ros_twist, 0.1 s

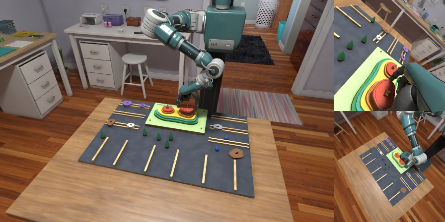R 478 -107 92, 1 1 -100, 0 -100 -1, 43, tips 15 7 124, 15 87 125, 6 44 67, -10 41 60, -22 40 54. Camera 1282 -30 667, -78 -17 -60, -21 98 0

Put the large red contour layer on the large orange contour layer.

twist: {linear: {x: 0.004, y: 0.001, z: -0.022}, angular: {x: 0.00, y: 0.00, z: 0.00}}
gripper: {position: 0.029}
thumb: {thumb_x: 0.000, thumb_y: 0.000, thumb_z: 0.000}
index: {index_x: 0.000, index_y: 0.000, index_z: 0.000}
middle: {middle_x: 0.000, middle_y: 0.000, middle_z: 0.000}
ring: {ring_x: 0.000, ring_y: 0.000, ring_z: 0.000}
little: {little_x: 0.000, little_y: 0.000, little_z: 0.000}
